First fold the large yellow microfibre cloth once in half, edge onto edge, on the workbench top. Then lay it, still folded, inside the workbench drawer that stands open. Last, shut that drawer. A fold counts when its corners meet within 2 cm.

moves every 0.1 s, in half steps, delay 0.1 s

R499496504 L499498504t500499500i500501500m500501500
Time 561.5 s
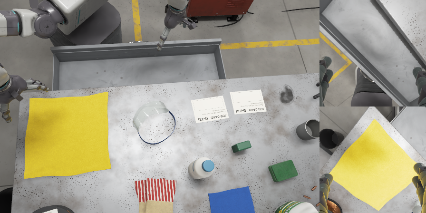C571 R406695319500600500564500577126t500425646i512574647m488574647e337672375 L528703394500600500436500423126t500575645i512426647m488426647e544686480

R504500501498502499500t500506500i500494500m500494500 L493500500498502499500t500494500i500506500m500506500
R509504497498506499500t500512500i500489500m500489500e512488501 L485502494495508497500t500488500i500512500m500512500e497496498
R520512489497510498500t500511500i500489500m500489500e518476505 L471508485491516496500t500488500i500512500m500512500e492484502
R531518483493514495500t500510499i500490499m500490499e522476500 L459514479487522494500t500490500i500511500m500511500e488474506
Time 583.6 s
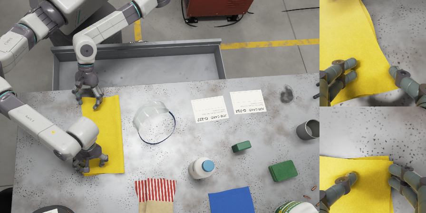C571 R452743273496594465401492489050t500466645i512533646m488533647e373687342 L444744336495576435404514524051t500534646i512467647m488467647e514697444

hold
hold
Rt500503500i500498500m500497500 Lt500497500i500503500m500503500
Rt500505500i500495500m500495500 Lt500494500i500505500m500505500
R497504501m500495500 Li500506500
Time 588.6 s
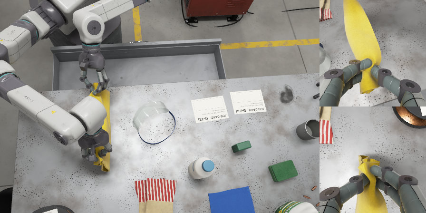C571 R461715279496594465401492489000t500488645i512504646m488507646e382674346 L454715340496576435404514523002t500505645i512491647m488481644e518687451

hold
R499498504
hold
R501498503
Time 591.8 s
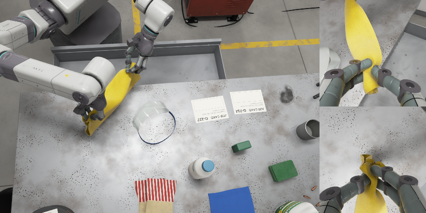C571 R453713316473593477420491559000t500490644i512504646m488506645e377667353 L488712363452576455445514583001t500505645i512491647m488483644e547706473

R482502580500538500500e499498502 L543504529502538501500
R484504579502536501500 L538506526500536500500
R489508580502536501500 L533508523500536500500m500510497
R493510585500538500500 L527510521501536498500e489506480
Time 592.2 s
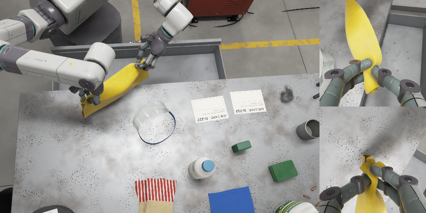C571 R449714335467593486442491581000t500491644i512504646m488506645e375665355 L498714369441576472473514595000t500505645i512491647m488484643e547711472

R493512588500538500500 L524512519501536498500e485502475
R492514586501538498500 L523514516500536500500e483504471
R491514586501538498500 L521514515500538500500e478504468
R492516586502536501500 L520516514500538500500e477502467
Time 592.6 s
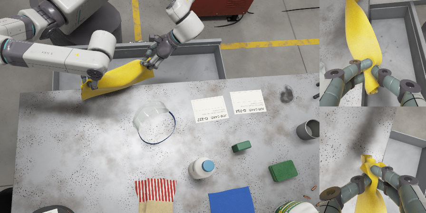C571 R448717351465593494463492592000t500491644i512504646m488506645e374664357 L503717373436576487496514599000t500505645i512491647m488484643e545712469

R493518580502534501500 L517518514500534500500
R495532567500530500500 L516534511500528500500
R497548544501522498500 L513550506501520498500e489510485
R498572520501512498500 L507572500501512498500e498512496
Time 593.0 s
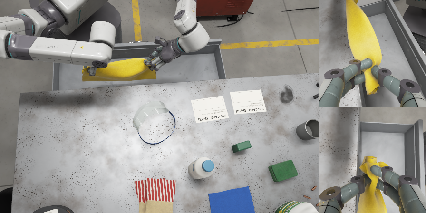C571 R447724368464593503488492599000t500491644i512504646m488506645e374663358 L507724375434575504522514596000t500505645i512491647m488485643e541714463

R498586503i500481490 L502584497e503528502
R498592499 L501594498e505546503
R501584503 L501586503e505546506
R499578516 L499578516498500499500e513544516
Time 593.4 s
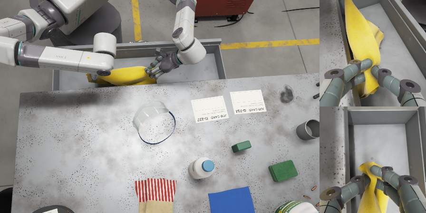C571 R447743369465593505492492599000t500491644i512504646m488506645e377666354 L508743374435576507526513596000t500505645i512491647m488485643e543721465

R495568528 L497568529
R494556540e530512484 L496556541
R494550547e533522477 L493550549
R494548551e538522477 L494548551
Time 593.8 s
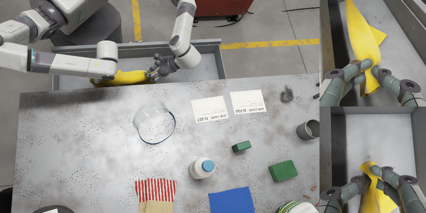C571 R446758375465593505491492599000t500491644i512504646m488506645e382669350 L508758380435576507526514596000t500505645i512491647m488485643e549730474

R495544550e538522480 L496544551
R496538551e538524480 L495538553
R495532550e539518486 L495532550
R493528549e538518487 L494530547
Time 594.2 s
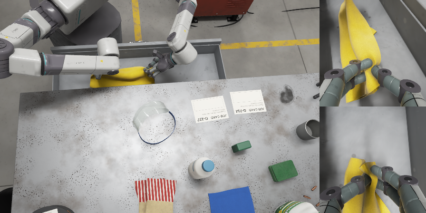C571 R446766384465593505491492599000t500491644i512504646m488506645e388672347 L507766390435576506526514596000t500505645i512491647m488485643e552734482

R494526540e535524485 L496524538
R496528527e530530482 L497528525
R500524510e520526485 L501524506
R498522499e513528485 L500522493
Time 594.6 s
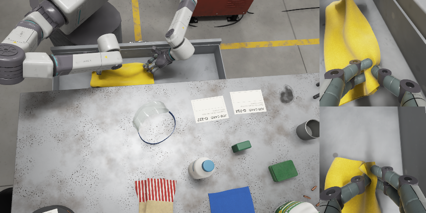C571 R445774393465593505491492599000t500491644i512504646m488506645e395678344 L506774398435576507526514596000t500505645i512491647m488485643e554739489

R499518494e507526486 L499520487
R499514494e507518490 L498514489
R499508497 L501508496
R500502500 L501500498
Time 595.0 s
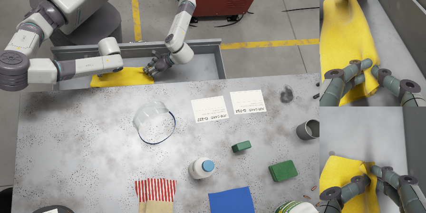C571 R445778392465593505491492599000t500491644i512504646m488506645e396681342 L506778395435576507526513596000t500505645i512491647m488485643e553740487

hold
hold
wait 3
R500496500
hold
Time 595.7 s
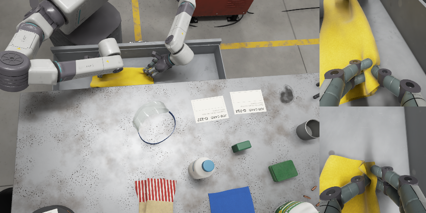C571 R445778391465594505491492599000t500491644i512504646m488506645e396681342 L506778395435576507526514596000t500505645i512491647m488485643e553740487

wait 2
R499496502
R501490498
R505482493
R510472485
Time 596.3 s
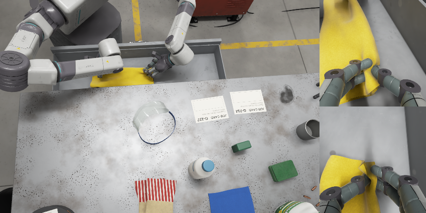C571 R445778391465593505491492599000t500491644i512504646m488506645e395681342 L506778395435576507526514596000t500505645i512491647m488485643e553740487

R514462480
R517454475
R519450472
R519450472
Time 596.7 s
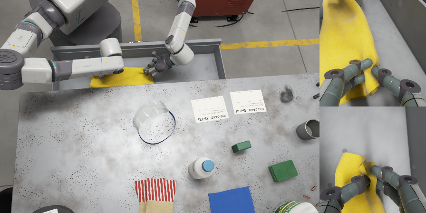C571 R449769386465594505491492599000t500491644i512504647m488506645e391679343 L506778395435576507526514596000t500505645i512491647m488485643e553740487

R521450473e496496502
R519454476e499498502
R515458479
R511466484
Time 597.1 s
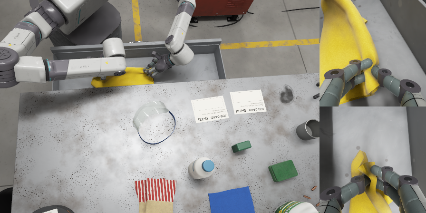C571 R452760380465594505492491599000t500491644i512504647m488506645e389678344 L506778395435576507526514596000t500505645i512491647m488485643e553740487

R507478490
R502488497
hold
hold
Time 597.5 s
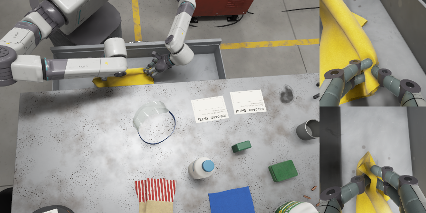C571 R454756377465594505492492599000t500491644i512504647m488506645e388677344 L506778395435576507526514596000t500505645i512491647m488485643e553740487

hold
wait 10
R507494500 L503498502
R516490499499502497500 L509498501
R526484494499502494500 L519498501
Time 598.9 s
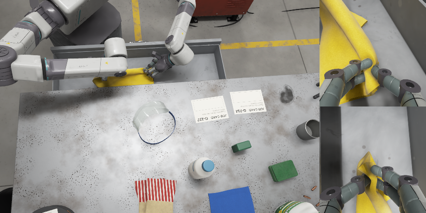C571 R455755377465594505491492599000t500491644i512504647m488506645e389677344 L507778395435576507526514596000t500505645i512491647m488485643e553740487

R536480491498500492500 L525496503
R541478490498500492500 L528496502
R544476489500500490500 L530498502
R545478492500500490500e524500500 L533498501
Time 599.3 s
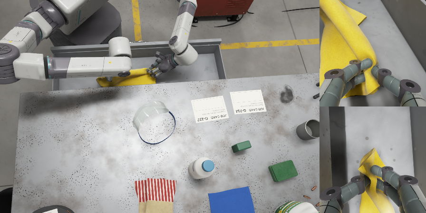C571 R463752374470595504492493599000t500491644i512504647m488506645e392674346 L513778394435576507526514596000t500505645i512491647m488485643e553740487

R546480493498502489500 L536496501
R547486496498502489500 L539496503
R549490500498500489500 L545498505
R551494504498500489500e538510497 L551498504
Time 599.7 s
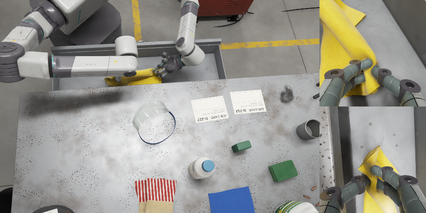C571 R474748372478597504492494600000t500491644i512504647m488506645e398673347 L521778394435576507526514596000t500505645i512491647m488485643e553739487

R553496505498500489500e538522490 L554498503
R550498505501502488500e538518494 L551498504
R550498505499502487500e536508501 L551496504
R547496506498500489500e536514498 L548496504
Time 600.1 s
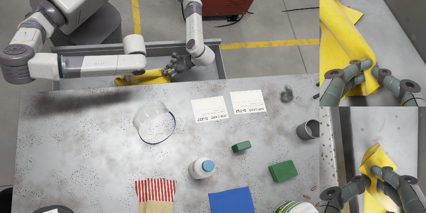C571 R485748373486599503492495600000t500491644i512504647m488506645e404676346 L533779394435576507526514596000t500505645i512491647m488485643e553737486

R543496505500500490500e533522494 L544496503
R533498501498500492500e526520494 L534500504
R520496502499500494500e518510498 L522496500
R508496503e512502501 L509496501
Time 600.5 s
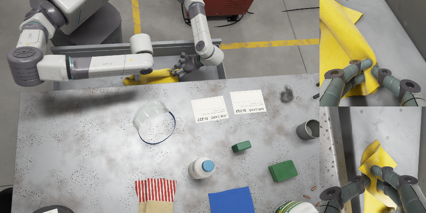C571 R494749373491600502492497600000t500491644i512504647m488506645e408679345 L541779394435576507526514596000t500505645i512491647m488485643e553736484

R501498503 L501498503
hold
L498498503
hold
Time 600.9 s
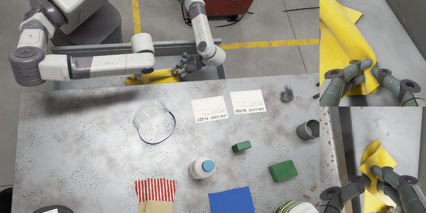C571 R495748373492600502492497600000t500491644i512504647m488506645e409678345 L542778394435576507526514596000t500505645i512491647m488485643e552736484

hold
R493490503 L496486502
R488480504 L493472503
R481468506 L491452503
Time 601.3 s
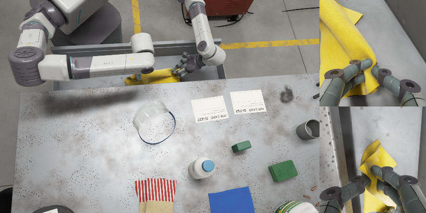C571 R494747373492600502492497600000t500491644i512504647m488506645e408678345 L542776394435576507526514596000t500505645i512491647m488485643e553735484

R474458509501500503500 L488434504
R470452511 L486424503e503466492
R472450510499500504500 L485424504
R472448510501500506500 L484420501
